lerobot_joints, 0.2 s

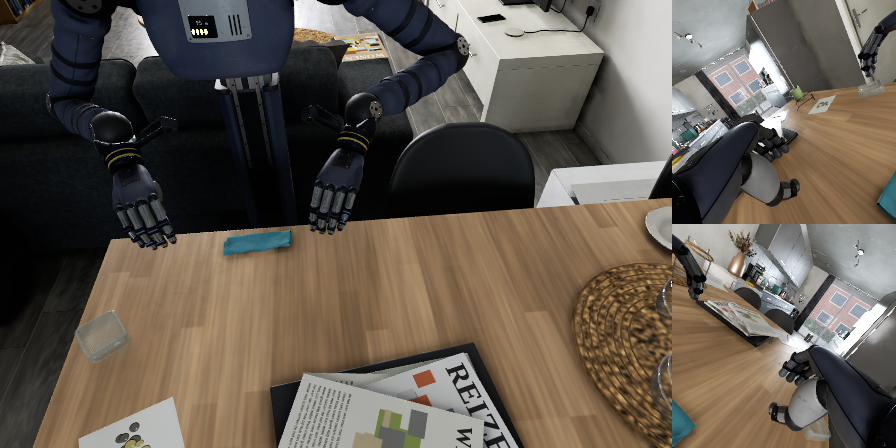R joints -15 34 -22 136 7 -46 27, 408 -117 131, 36 26 -89, 85 30 43, 40, tips 15 20 124, 21 74 125, 4 74 125, -13 75 121, -28 76 109. L joints -16 52 -21 137 5 -36 44, 404 168 132, 36 -26 -90, -85 30 -43, 40, tips 15 -19 125, 21 -74 125, 4 -74 125, -13 -74 122, -28 -76 109. Torso joints 723. Camera 985 172 722, -69 3 -72, 7 100 -3
{"right_j1.pos": -14.7, "right_j2.pos": 33.7, "right_j3.pos": -22.3, "right_j4.pos": 136.4, "right_j5.pos": 6.5, "right_j6.pos": -45.5, "right_j7.pos": 26.9, "right_grip.pos": 41, "right_thumb_x.pos": 14.7, "right_thumb_y.pos": 19.6, "right_thumb_z.pos": 124.1, "right_index_x.pos": 20.9, "right_index_y.pos": 74.4, "right_index_z.pos": 125.2, "right_middle_x.pos": 3.9, "right_middle_y.pos": 74.3, "right_middle_z.pos": 125.2, "right_ring_x.pos": -12.7, "right_ring_y.pos": 75.1, "right_ring_z.pos": 121.2, "right_little_x.pos": -27.9, "right_little_y.pos": 76.5, "right_little_z.pos": 108.9, "left_j1.pos": -16.5, "left_j2.pos": 52.3, "left_j3.pos": -21.3, "left_j4.pos": 136.5, "left_j5.pos": 5.1, "left_j6.pos": -36.3, "left_j7.pos": 44.0, "left_grip.pos": 42, "left_thumb_x.pos": 15.0, "left_thumb_y.pos": -19.0, "left_thumb_z.pos": 124.5, "left_index_x.pos": 20.9, "left_index_y.pos": -74.0, "left_index_z.pos": 125.2, "left_middle_x.pos": 3.8, "left_middle_y.pos": -74.1, "left_middle_z.pos": 125.3, "left_ring_x.pos": -12.8, "left_ring_y.pos": -74.5, "left_ring_z.pos": 121.7, "left_little_x.pos": -27.9, "left_little_y.pos": -76.3, "left_little_z.pos": 109.0, "t1.pos": 722.9}

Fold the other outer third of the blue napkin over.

{"done": true}
